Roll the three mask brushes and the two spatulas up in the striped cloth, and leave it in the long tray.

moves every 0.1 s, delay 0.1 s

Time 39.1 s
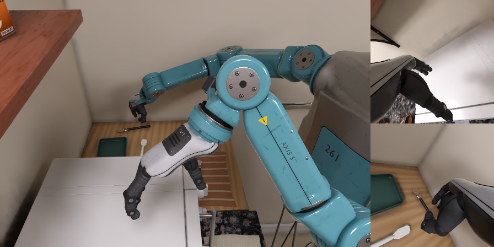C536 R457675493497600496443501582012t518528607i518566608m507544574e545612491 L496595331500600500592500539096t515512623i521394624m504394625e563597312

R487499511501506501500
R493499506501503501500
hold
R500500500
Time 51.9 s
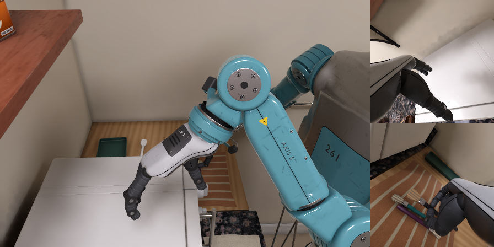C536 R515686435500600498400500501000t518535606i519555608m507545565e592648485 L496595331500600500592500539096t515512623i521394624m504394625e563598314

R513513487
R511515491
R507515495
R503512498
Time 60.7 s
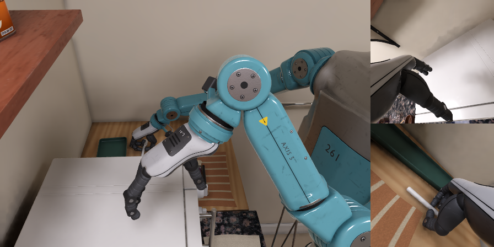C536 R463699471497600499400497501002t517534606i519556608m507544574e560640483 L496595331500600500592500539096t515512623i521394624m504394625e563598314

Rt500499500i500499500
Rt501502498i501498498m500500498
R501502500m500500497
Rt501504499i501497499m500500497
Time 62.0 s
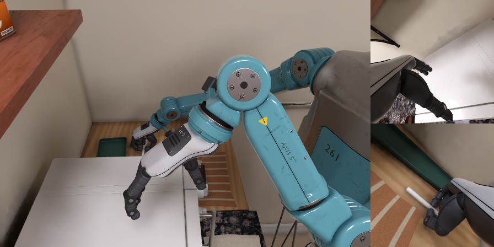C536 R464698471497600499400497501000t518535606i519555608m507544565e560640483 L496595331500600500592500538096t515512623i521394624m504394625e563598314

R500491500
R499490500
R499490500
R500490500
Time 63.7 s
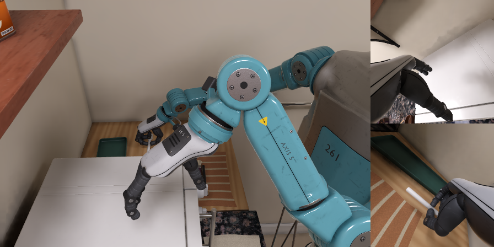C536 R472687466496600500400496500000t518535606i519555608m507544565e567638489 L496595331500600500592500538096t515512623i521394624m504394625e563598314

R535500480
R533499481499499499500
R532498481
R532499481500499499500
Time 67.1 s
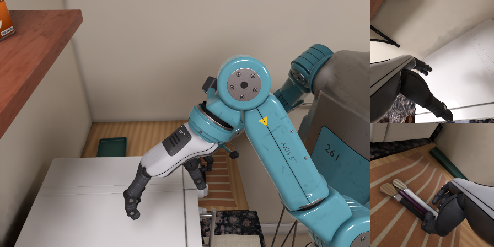C536 R515695439499600500400499497012t518528606i518566608m506544574e599647484 L496595331500600500592500538096t515512623i521394624m504394625e563598314

R501478500500501500500
R502473503e495492509
R506473514500502500500
R511477526500503500500
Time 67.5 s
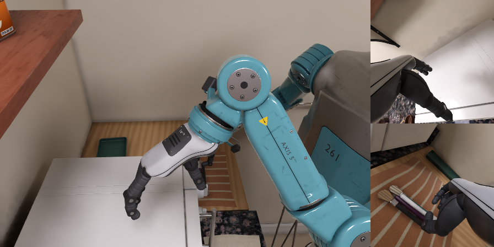C536 R516687440498600500400498498012t518528606i518566608m506544574e598646487 L496595331500600500592500538096t515512623i521394624m504394625e563598314

R515485536500504500500
R517493542500504500500
R518498544500504500500
R517500544500504500500
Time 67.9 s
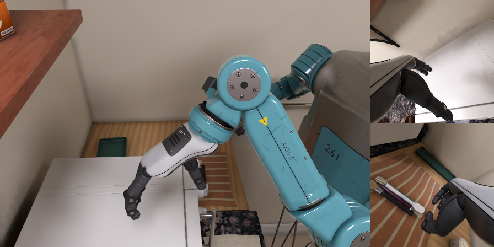C536 R522680454498600499400498503012t518528606i518566608m506544574e609636493 L496595331500600500592500538096t515512623i521394624m504394625e563598314

R516499543500504500500e537487493
R516498543501504501500e537499482
R517497543501504501500e533505477
R518497543500504500500e527507476
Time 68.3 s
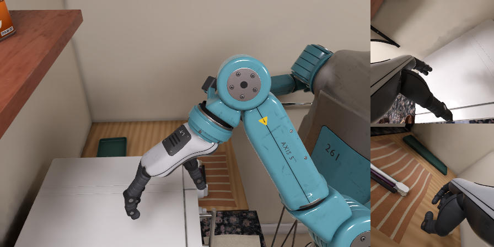C536 R529679472498600499400498508012t518528606i518566608m506544574e624630491 L496595331500600500592500538096t515512623i521394624m504394625e563598314

R518497542500504500500e521510475
R518498540501504500500e515513475
R516500537501504500500e508515479
R512503532500503500500e504510487
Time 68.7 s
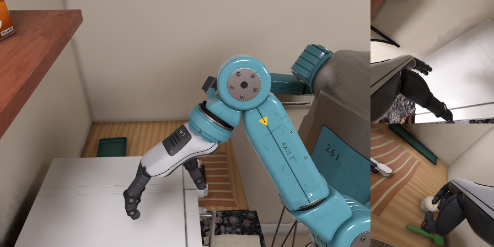C536 R537678490497600500401497514012t518528606i518566608m506544574e634634480 L496595331500600500592500538096t515512623i521394624m504394625e563598314

R509511523500502500500
R506517514
R503517506
R501513503
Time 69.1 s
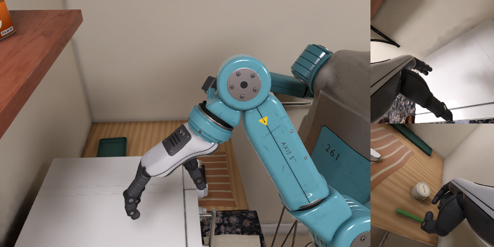C536 R541682500497600500402497517012t518528606i518566608m506544574e635636476 L496595331500600500592500538096t515512623i521394624m504394625e563598314

R501507501
hold
hold
hold
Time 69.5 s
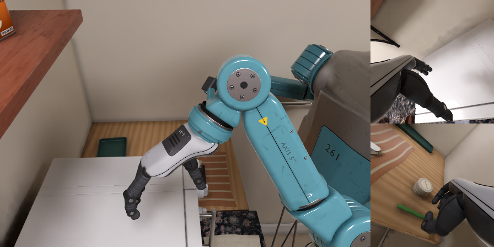C536 R541685501497600500402497517012t518528606i518566608m506544574e635637476 L496595331500600500592500538096t515512623i521394624m504394625e563598314

R500503500
R500506501
R500509502
R500511502
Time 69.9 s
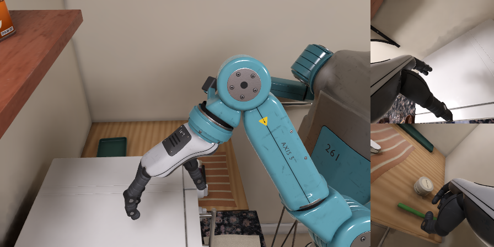C536 R542687501497600500402497517012t518528606i518566608m506544574e635638475 L496595331500600500592500538096t515512623i521394624m504394625e563598314

R499513502500499500500
R499514502
R500513502
R501512501
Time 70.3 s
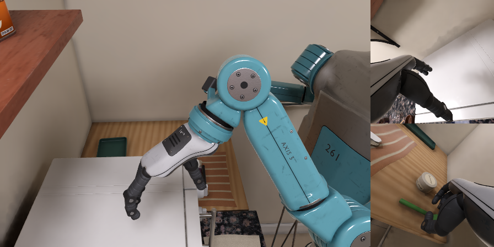C536 R541693502497600500401497516012t518528606i518566608m506544574e634639475 L496595331500600500592500538096t515512623i521394624m504394625e563598314

R500511501
R500509501
R500507501
R499505500
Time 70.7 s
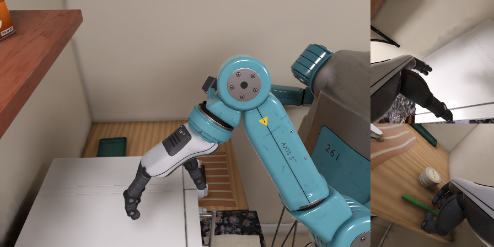C536 R542697503497600500401497516012t518528606i518566608m506544574e633640474 L496595331500600500592500538096t515512623i521394624m504394625e563598314

hold
R500501500
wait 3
R500501500
hold
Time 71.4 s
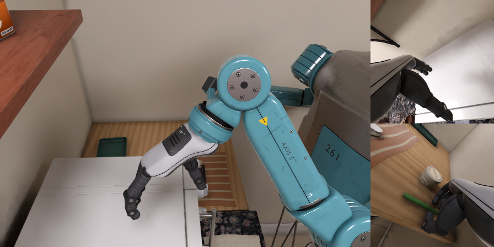C536 R541698503497600500401497516012t518528606i518566608m506544574e633641474 L496595331500600500592500538096t515512623i521394624m504394625e563598314

R500501500
R500501500
R500502500
hold
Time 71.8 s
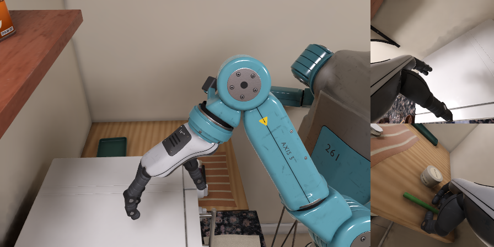C536 R541699503497600500401497516012t518528606i518566608m506544574e633641474 L496595331500600500592500538096t515512623i521394624m504394625e563598314

R500502500
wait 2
Rt500505501i500495500
R500501500
Ri500495500
Rt500502500i500495500
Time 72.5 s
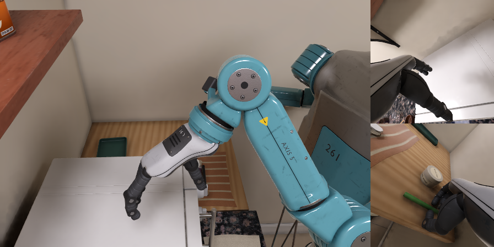C536 R541699503497600500401497516007t517532606i518563608m506544574e632641474 L496595331500600500592500538096t515512623i521394624m504394625e563598314

Ri501495500
R500501500t500501500i501495500
Rt500502500i500495500
Rt500503500i500495500
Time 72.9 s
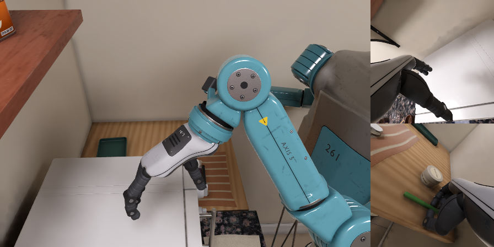C536 R541699503497600500401497516002t517533606i519557608m506544574e632641474 L496595331500600500592500539096t515512623i521394624m504394625e563598314

Rt500501500i500499500
Rt500501499i500498499m500500499
Rt501502498i501497498m500500497
hold
R500501500t501503499i501496499m500500497
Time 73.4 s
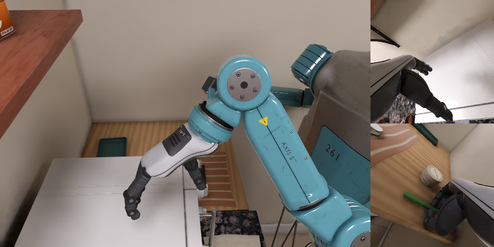C536 R541699503497600500401497516000t517534606i519556608m506544573e632641474 L496595331500600500592500538096t515512623i521394624m504394625e563598314

Rt500503499m500500497
Rm500500497
Rm500500497
Rm500500497
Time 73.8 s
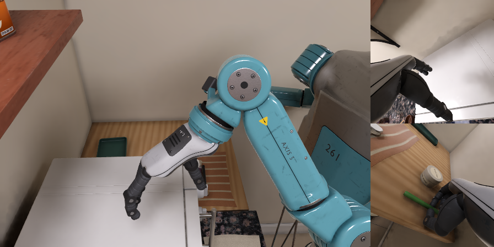C536 R541699503497600500401497516000t518535606i519555608m506544569e632641474 L496595331500600500592500538096t515512623i521394624m504394625e563598314

R500499500
R500497500i500497498m500501498
R500495500
R500493500
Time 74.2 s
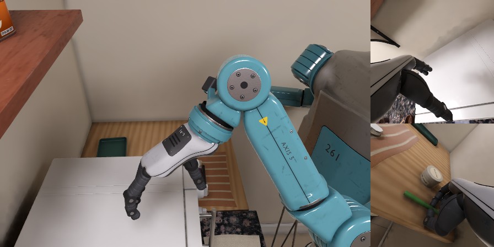C536 R541698503497600500401497516000t518535606i519555608m506544566e633641474 L496595331500600500592500538096t515512623i521394624m504394625e563598314

R500492500
R500491500
R500490500
R500488500
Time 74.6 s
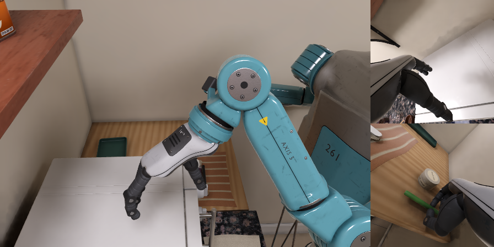C536 R541695503497600500401497516000t518535606i519555608m506545565e633639475 L496595331500600500592500538096t515512623i521394624m504394625e563598314

R500487499
R499486499
R499486499
R500487500
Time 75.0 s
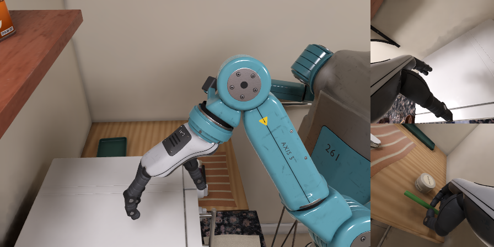C536 R541690502497600500401497516000t518535606i519555608m506545565e634638476 L496595331500600500592500538096t515512623i521394624m504394625e563598314

R500490500500499500500
hold
hold
hold
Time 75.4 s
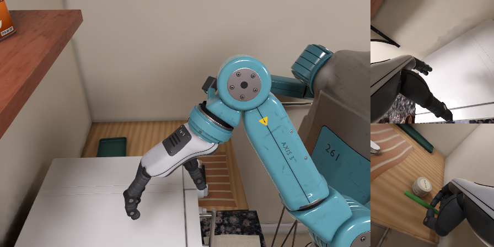C536 R541685502497600500401497516000t518535606i519555608m506545565e635636477 L496595331500600500592500538096t515512623i521394624m504394625e563598314

R499499495
R499498490500500501500
R498498482500499502500
R497498476500499502500
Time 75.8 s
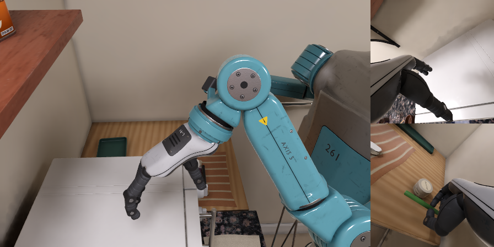C536 R541685500496600500401496516000t518535606i519555608m506545565e635637476 L496595331500600500592500538096t515512623i521394624m504394625e563598314

R497498468500499503500
R496497463501498503500
R495498461501498503500
R494499463500498503500
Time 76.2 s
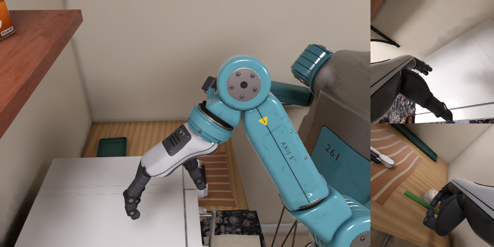C536 R539684488492600501401492514000t518535606i519555608m506545565e637640469 L496595331500600500592500539096t515512623i521394624m504394625e563598314

R492499464500498504500
R491499464500498504500e499511480
R488499464499499505500e498508488
R484500465499501506500e496506494
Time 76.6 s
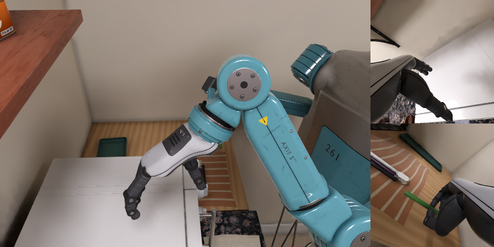C536 R536684472487599501401487511000t518535606i519555608m506545565e637645460 L496595331500600500592500539096t515512623i521394624m504394625e563598314

R482502466499501506500e493507495
R481504467498501507500t500504499i501496498m500500499e491508494
R482505468498500507500e491509494
R483505469499500507500e491509493
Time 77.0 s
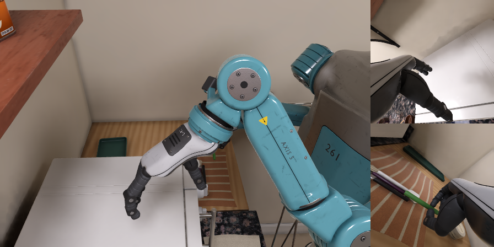C536 R528684457478598500403478512000t518535606i519555608m506545565e634649457 L496595331500600500592500538096t515512623i521394624m504394625e563598314

R484504471499501506500e490508494
R485503473499501506500e490508495
R488505477499500505500e491507497
R491509482499500503500e492505498
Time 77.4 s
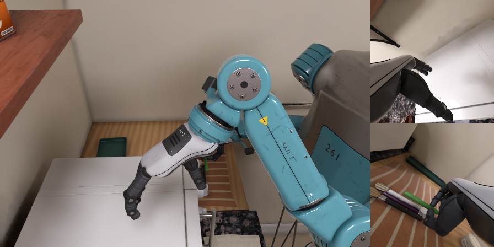C536 R521686445469595499406469514000t518535606i519555608m506545564e630652454 L496595331500600500592500538096t515512623i521394624m504394625e563598314

R494512490e493502503
R497514496e495500508
R499512498e497500509
R500509499e498499506
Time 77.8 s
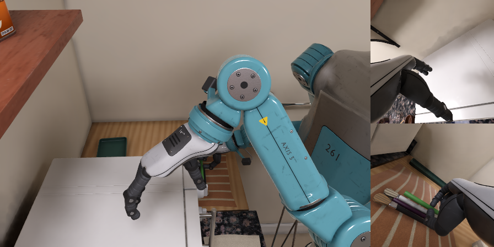C536 R518691440467594499407467514000t518535606i519555608m506545564e627654455 L496595331500600500592500538096t515512623i521394624m504394625e563598314

Re499499504
hold
hold
R500500500
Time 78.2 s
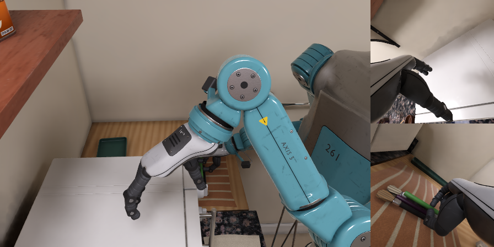C536 R518693440467594498407467514000t518535606i519555608m506545564e627653457 L496595331500600500592500538096t515512623i521394624m504394625e563598314

hold
R499502500e499500502
R499503500e498500504
Re499499504
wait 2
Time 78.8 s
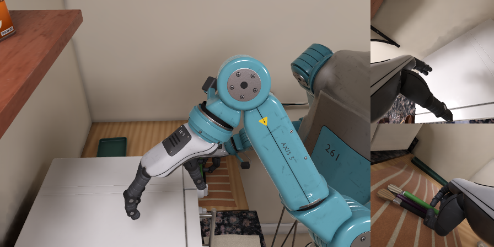C536 R517694440467594498407467514000t518535606i519555608m506545564e626653458 L496595331500600500592500538096t515512623i521394624m504394625e563598314

hold
Rt500502499i500498499
Rt500501500i500499500
Rt500499500i500501500
Rt500498500i500502500
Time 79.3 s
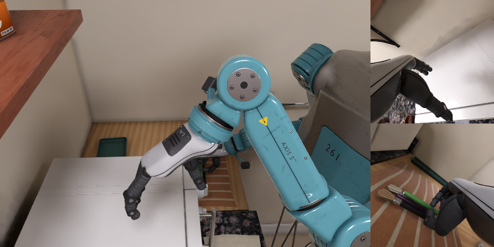C536 R517694440467594498407467514000t518535606i519555608m506545564e626653458 L496595331500600500592500538096t515512623i521394624m504394625e563598314

Rt500497500i500503500
Rt500497500i500503499
Rt500493501i499509499m500499504
Rt500496500m500500506
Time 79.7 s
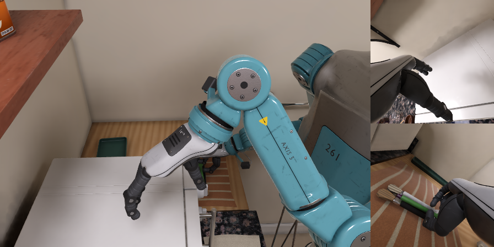C536 R517694440467594498407467514005t517532606i519558608m506545564e626653458 L496595331500600500592500539096t515512623i521394624m504394625e563598314

Ri499505500m500500506
Rm500500506
Rm500499504
hold
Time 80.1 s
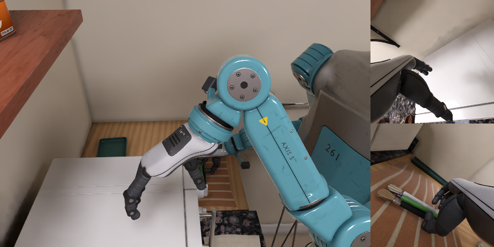C536 R517694440467594498407467514012t517528607i518566608m506544571e626653458 L496595331500600500592500539096t515512623i521394624m504394625e563598314

Rm500500501
Rm500500501
hold
R501497500e500500503
R502492500e500498507
R502486499e498496512
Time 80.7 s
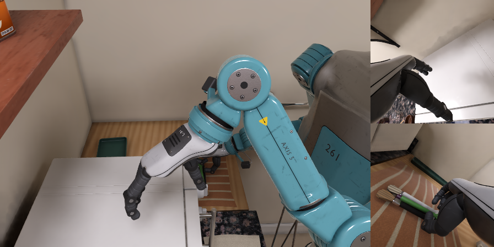C536 R518693439466594498407467514011t518528606i518566608m506543574e626653459 L496595331500600500592500539096t515512623i521394624m504394625e563598314

R503480498e496494517
R503480497501497499500e491493525
R502485497502492496500e484490534
R501490497502487493500e478487539
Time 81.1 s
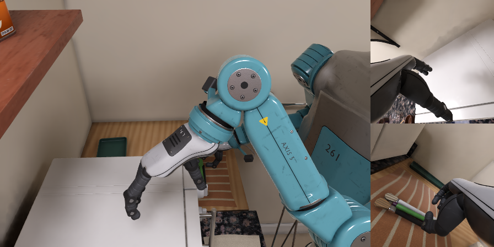C536 R519685438468595498406468511011t518528606i518566608m506543574e625651466 L496595331500600500592500538096t515512623i521394624m504394625e563598314

R500491496503485492500e474486539
R500491494503485492500
R501492493503485492500
R502492493502485492500
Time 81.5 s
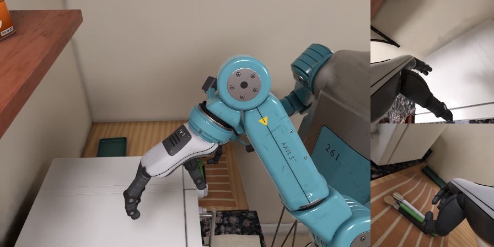C536 R520682436479598497403479489011t518528606i518566608m506543574e614645482 L496595331500600500592500538096t515512623i521394624m504394625e563598314

R501493494502485493500
R500493495502486493500
R500494495502488494500
R500495495502490495500
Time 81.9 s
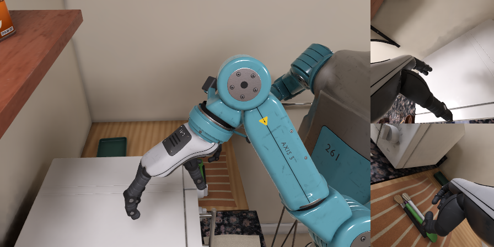C536 R521679434490599497406490468011t518528606i518566608m506543574e602638493 L496595331500600500592500539096t515512623i521394624m504394625e563598314

R500497497501493496500
R499498498501496498500
hold
hold
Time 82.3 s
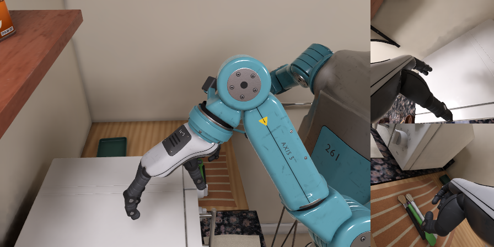C536 R521677433495600498409495460011t518528606i518566608m506543574e595634497 L496595331500600500592500539096t515512623i521394624m504394625e563598314

hold
Rt500499501i499501502m500500501
Rt501493509i499509511m500501509
Rt501481517i499523517m498513534
Rt501471516i502533513m497544547
Rt499470508i504527505m498558538
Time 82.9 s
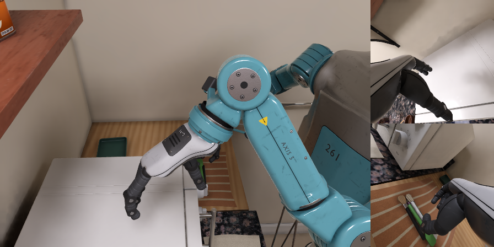C536 R521677433495600498409495460025t518520616i516577620m506544587e595634497 L496595331500600500592500538096t515512623i521394624m504394625e563598314

Rt497478500i505514500m500543517
Ri503506499m501522501
Rm501511500
hold
